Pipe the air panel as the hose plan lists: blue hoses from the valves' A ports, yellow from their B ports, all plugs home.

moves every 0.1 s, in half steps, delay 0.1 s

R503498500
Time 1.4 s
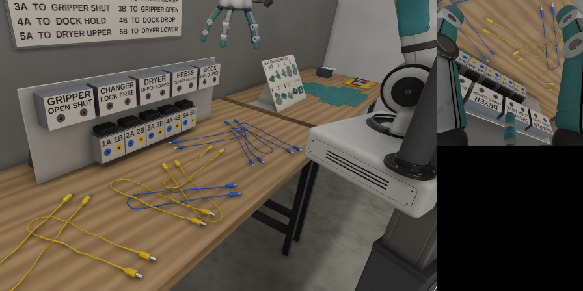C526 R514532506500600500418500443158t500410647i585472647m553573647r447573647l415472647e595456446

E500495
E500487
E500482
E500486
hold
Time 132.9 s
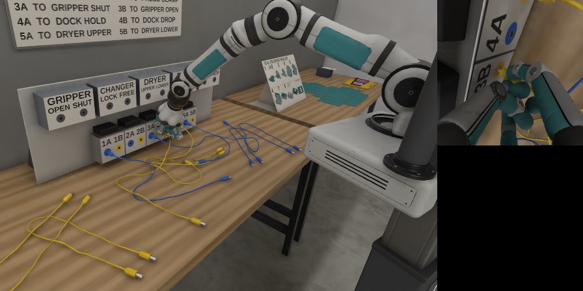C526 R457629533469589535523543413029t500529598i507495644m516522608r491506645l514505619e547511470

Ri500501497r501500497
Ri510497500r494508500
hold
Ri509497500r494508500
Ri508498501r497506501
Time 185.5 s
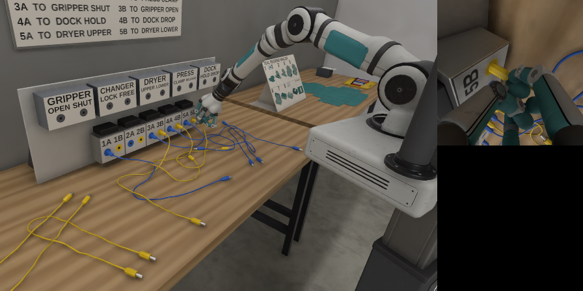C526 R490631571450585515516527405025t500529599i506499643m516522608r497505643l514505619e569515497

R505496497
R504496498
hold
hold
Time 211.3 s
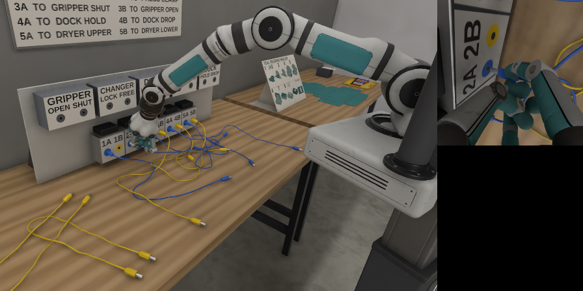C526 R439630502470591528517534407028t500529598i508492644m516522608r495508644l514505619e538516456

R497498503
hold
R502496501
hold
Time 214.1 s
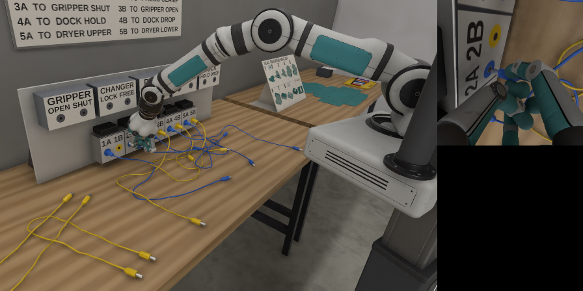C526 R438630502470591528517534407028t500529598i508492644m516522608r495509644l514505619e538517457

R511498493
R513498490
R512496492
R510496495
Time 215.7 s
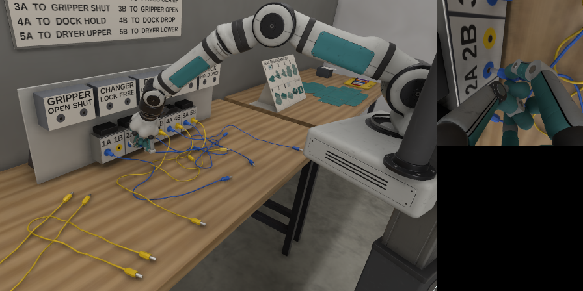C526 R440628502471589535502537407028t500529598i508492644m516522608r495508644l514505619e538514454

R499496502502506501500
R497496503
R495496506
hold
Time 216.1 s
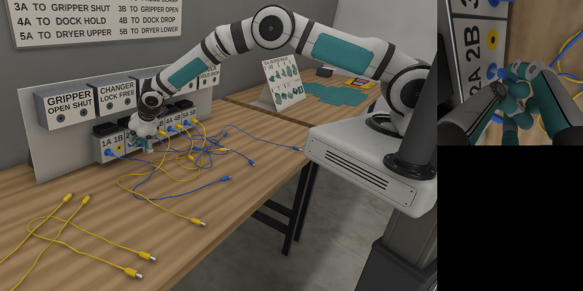C526 R439628503471589536500538408028t500529599i508492644m516522608r495508644l514505619e538516454

R499496502502500501500
hold
hold
hold
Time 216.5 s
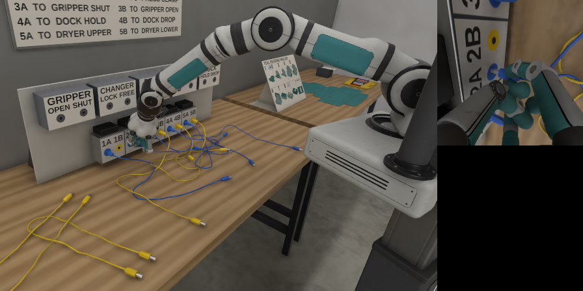C526 R438628503471588537500539408028t500529598i508492644m516522608r496509644l514505619e538516454

hold
R504496498
R507496495
R505498494
R502500494
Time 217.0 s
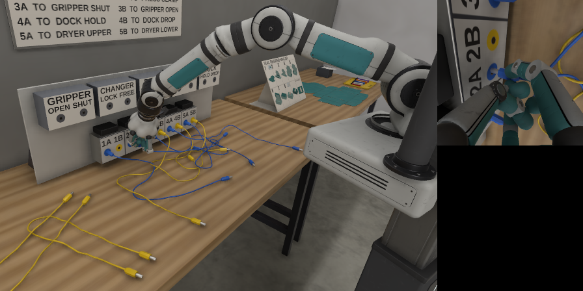C526 R439628502471588537500539408028t500529599i508492644m516522608r495508644l514505619e538515454

R500500497
R500498500
R499496502
R497496503
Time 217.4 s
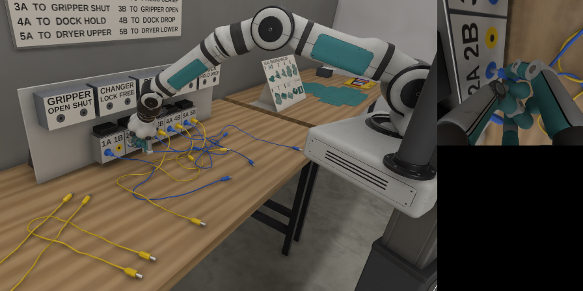C526 R438629502471588537500539408028t500529599i508492644m516522608r495508644l514505619e537516453

hold
hold
hold
hold
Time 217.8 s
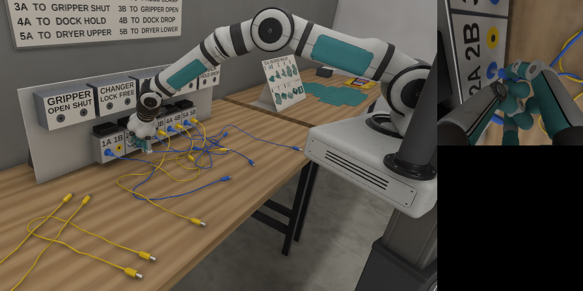C526 R438629502471588537500539408028t500529599i508492644m516522608r496508644l514505619e537516454

R504496498
R507496495
R507500495
R504504495
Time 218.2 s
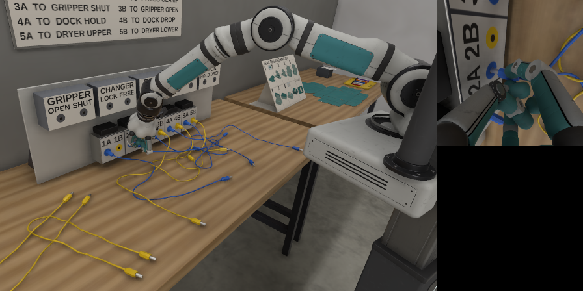C526 R438629502471588537500539408028t500528599i508491644m516522608r495508644l514505618e537515453

R501504498
R499500502
R499498504
R499496504
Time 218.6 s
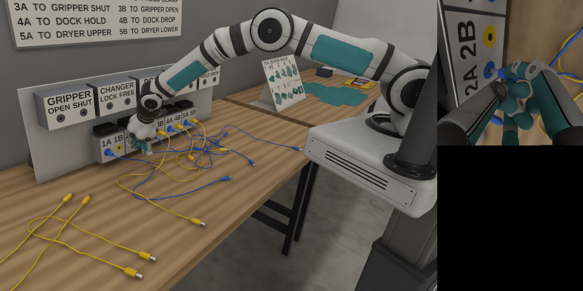C526 R438630502471588537500539408028t500529598i508492644m516522608r495508644l514505619e537517453

hold
hold
hold
hold
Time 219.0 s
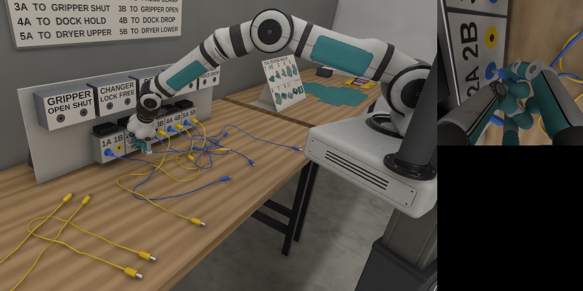C526 R438630502471588537500539408028t500529599i508492644m516522608r496509644l514505618e537517454

hold
hold
R504498498
R507498495
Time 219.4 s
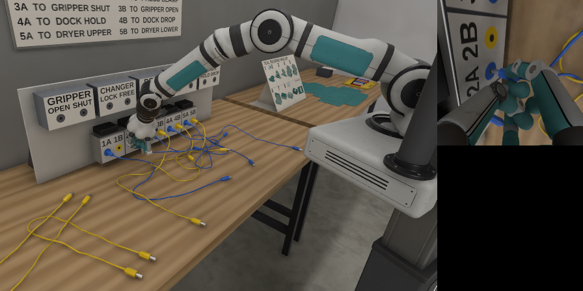C526 R438630502471588537500539408028t500529598i508491644m516522608r495508644l514505619e537517453

R507494495
R505490497
R503492500
R500496503
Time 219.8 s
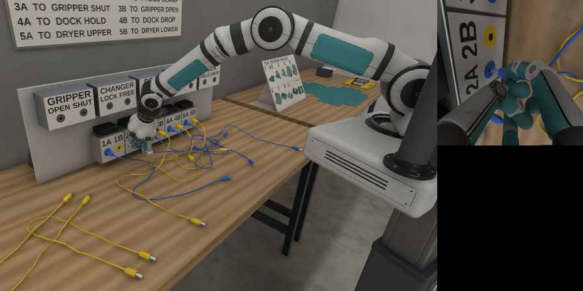C526 R438629501471588537500539408028t500529599i508491644m516522608r495508644l514505618e537516453

R499498504
R497498503
hold
hold
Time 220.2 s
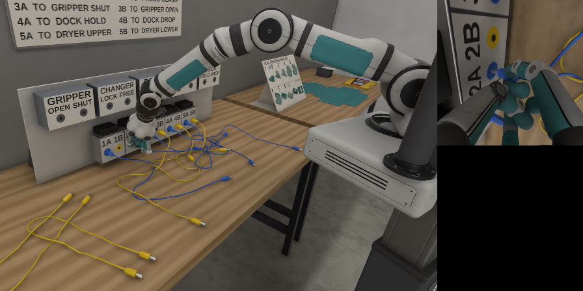C526 R437629502471588537500539408028t500529598i508491644m516522608r495508644l514505619e537517454

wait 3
Ri484511487r510484487
Rr511484486
Ri484512487
Rr511485487
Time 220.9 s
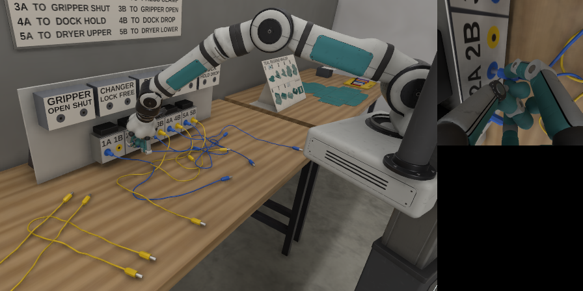C526 R437629502471588537500539408027t500528599i507490644m516522608r495507644l514505618e537517454

hold
hold
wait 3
R492494506
R484492513
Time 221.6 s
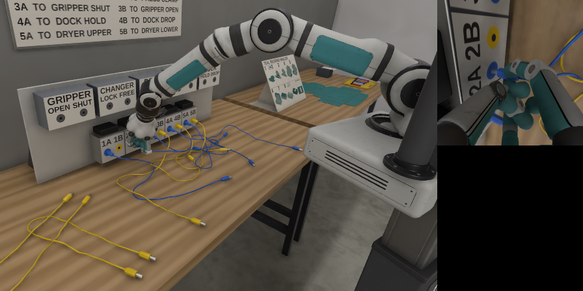C526 R437629502471588537500539408027t500529599i507490644m516522608r495507644l514505619e537518454

R485492511
R489494509
hold
R499498502
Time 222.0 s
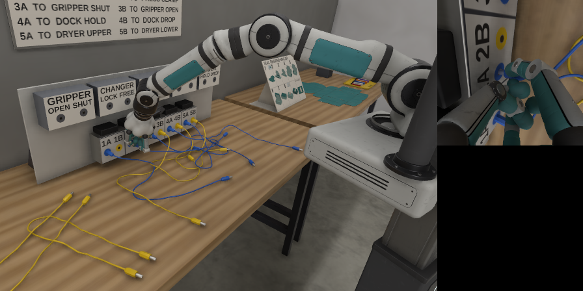C526 R435628504472589537500538408027t500529598i509491645m516522608r500508642l514505619e537520454

R504498498
R511500493
R509498492
hold
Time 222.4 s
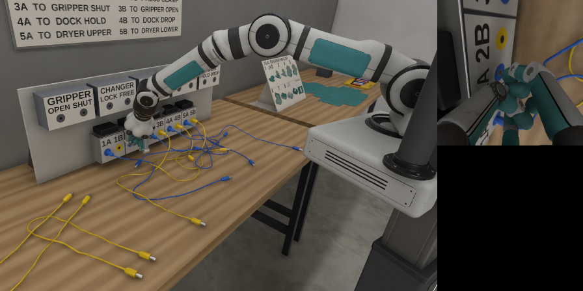C526 R436629503471588537500539408023t500529599i502493641m516522608r500503640l514505619e537519454

hold
hold
hold
Ri507505507r495499504
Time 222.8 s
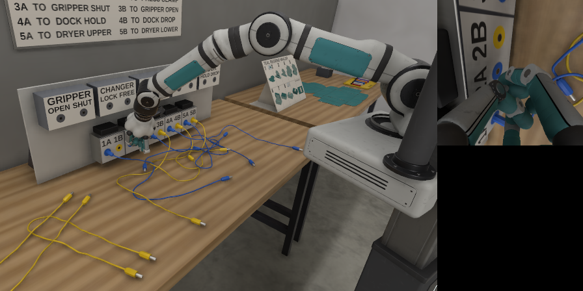C526 R436629503471588537500539408025t500529599i493495634m516522608r504503638l514505618e537519454

Ri520501512r486510509
Ri519501511
Ri517500508
Ri509499503
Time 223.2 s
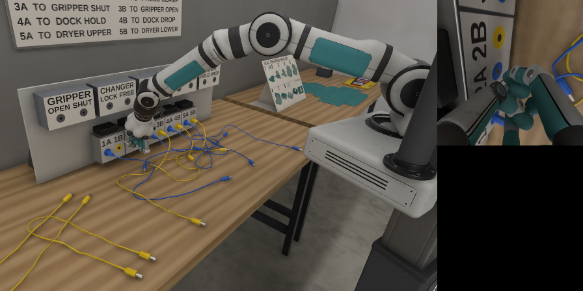C526 R436629503471588537500539408030t500529598i509496644m516522608r492511646l514505619e537519454

hold
Ri503499501r500501500
hold
hold
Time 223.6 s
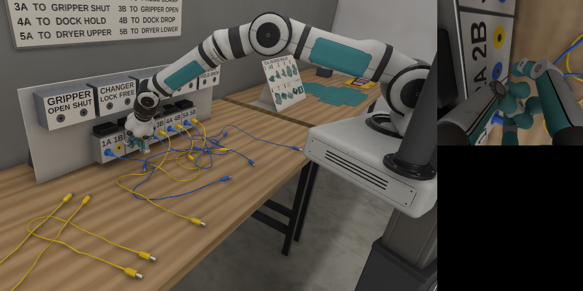C526 R436629503471588537500539408032t500528599i515495647m516522608r491513647l514505618e537519454

R520482486
R541466467500504500500
R552458439498518499500
R555468421498532499500
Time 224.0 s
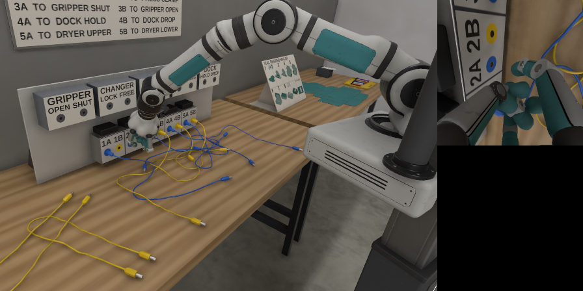C526 R444622494475589539491538408032t500529599i515495647m516522608r491513647l514505619e539507450

R540496413502544501500
R525524419505552504500
R514544444506542502500
R506550474504524501500
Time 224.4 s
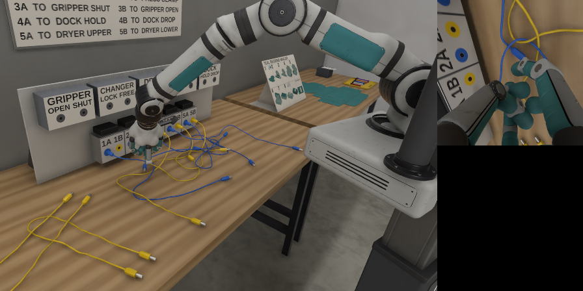C526 R449627480485587548464540416032t500529599i515495647m516522608r491513647l514505618e537508439

R507536492
R504512498500502500500
hold
hold
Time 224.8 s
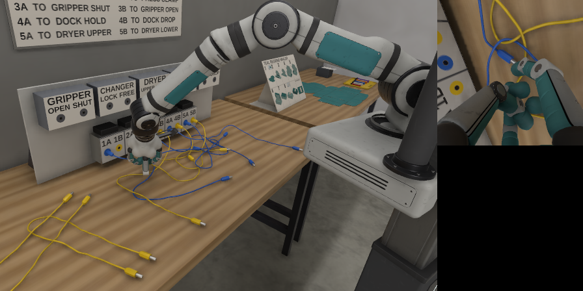C526 R449632479488587549460541418032t500529598i515495647m516522608r491513647l514505619e535512439

hold
hold
R501504511500502500500
R499512523500506500500
R497520531500508500500
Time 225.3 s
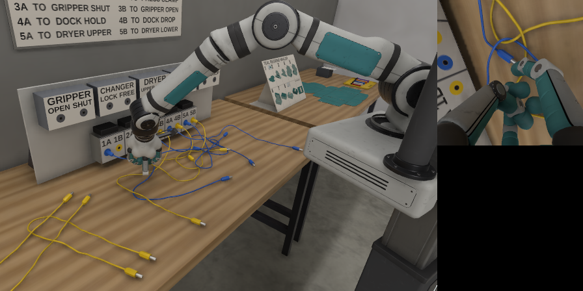C526 R449633481488587549460541418032t500529599i515495647m516522608r491513647l514505618e535515440

R495522533500508500500
R495520527500506500500
R497518519500504503500
R501518514
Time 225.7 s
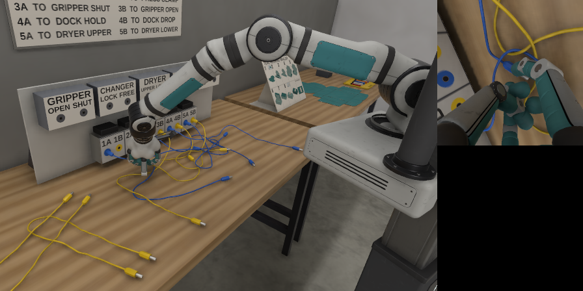C526 R447638487491587549455541420032t500529598i515495647m516522608r491513647l514505619e533522443

R502516510500502500500
R502516504
R502512501
R503508500
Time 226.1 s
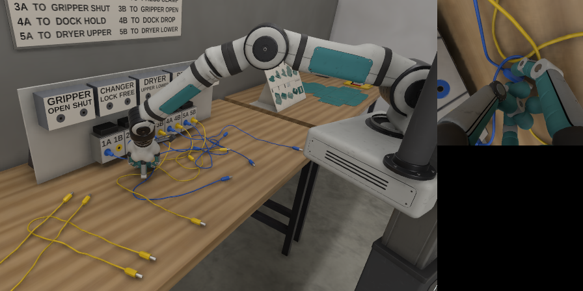C526 R447643489492587549454540421032t500529599i515495647m516522608r491512646l514505619e533526444

hold
Ri502501500r500502501
Ri503502501r500503501
Ri491505498r507493498
Ri484507492r511487491
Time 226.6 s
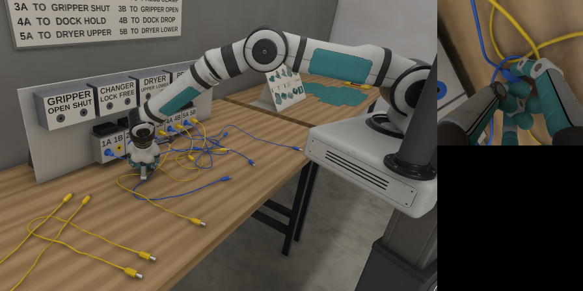C526 R447643489492587549454540421031t500529598i515494646m516522608r491512646l514505619e533527444

Ri486507492
Ri489507492r510490492
Ri490508493r511492492
Rr511492493
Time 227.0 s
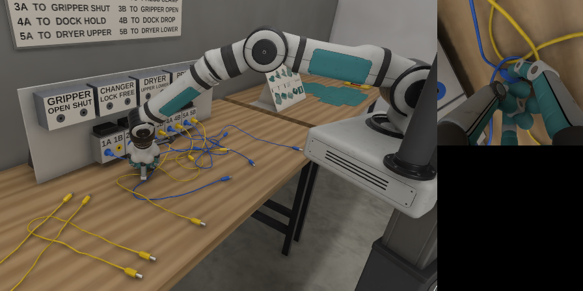C526 R447643489492587549454540421029t500529599i511494646m516522608r491508646l514505619e533527444

hold
hold
hold
hold
R503494500
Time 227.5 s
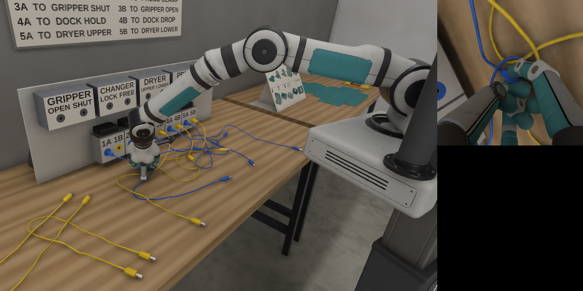C526 R447643489492587549454540421030t500529598i511494646m516522608r491509646l514505619e533527444

R504492498
R507490482
R509486465
R510470458
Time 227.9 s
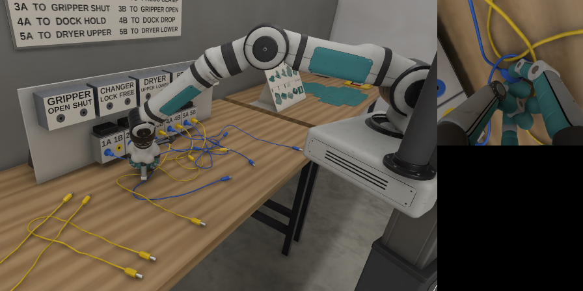C526 R448642485492587549454540421030t500529599i512495646m516522608r492509646l514505619e533524442

R514454462
R533458462
R554472465
R564484462
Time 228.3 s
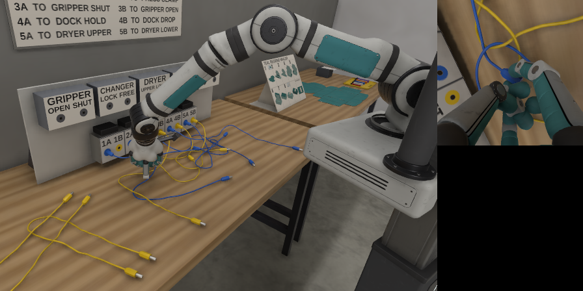C526 R456634476491587549454540421030t500529598i512495646m516522608r492509646l514505619e536511437

R568492461
R568498461
R566498459
R568498461
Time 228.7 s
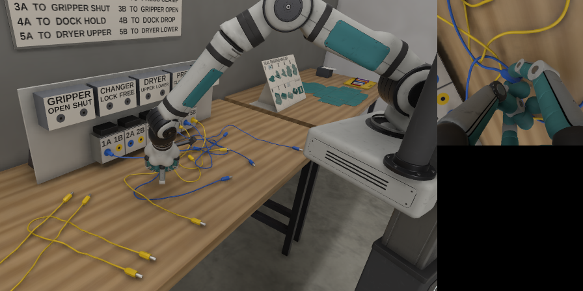C526 R470633467491587549454540421030t500529599i511494646m516522608r493510646l514505619e540500433

R567504462
R553522469
R535538480
R521540491
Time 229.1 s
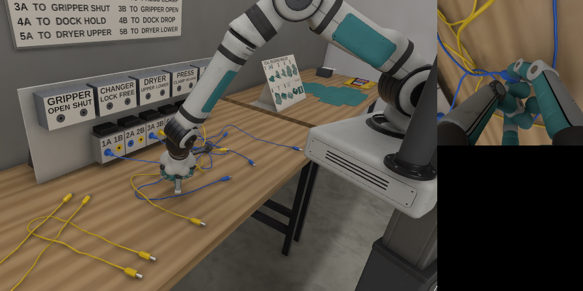C526 R480639462491587549454541421030t500529598i510493646m516522608r493511646l514505619e541498430

R508528497
R504514498
hold
hold
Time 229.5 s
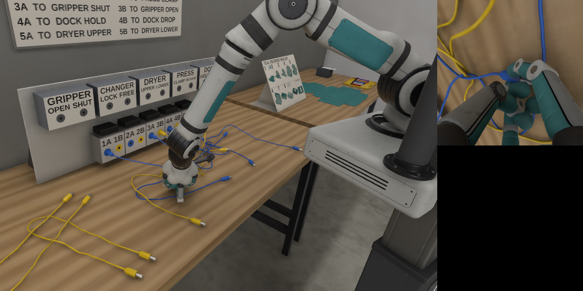C526 R480642461492587549454541421030t500529599i510493646m516522608r494511646l514505619e539501430

hold
Ri510497500r496505500
Rr494508500
Rr494508500
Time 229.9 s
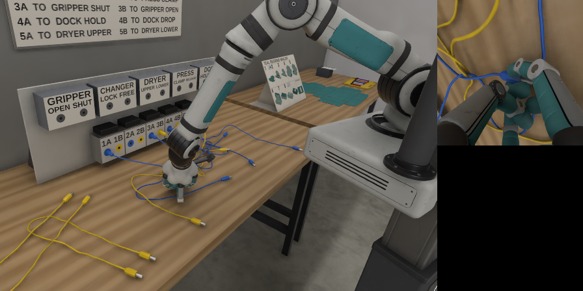C526 R480642461492587549454540421032t500528599i515491645m516522608r491514646l514505618e539501430

Ri508498500
Ri501502501r500500501
Ri498502501r502496501
Ri496502501r505491500
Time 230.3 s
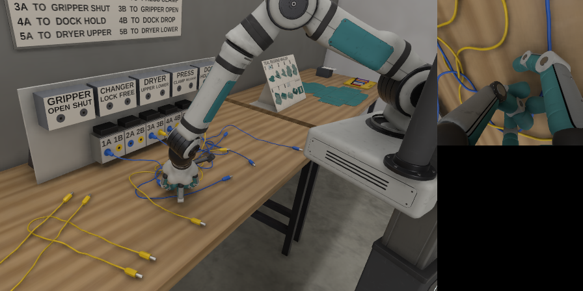C526 R480642461492587549454540421035t500529598i520491646m516522608r489517647l514505619e539501430

Rr505491500
Ri498501500r503495499
Ri499502500r499501500
Rr497504500
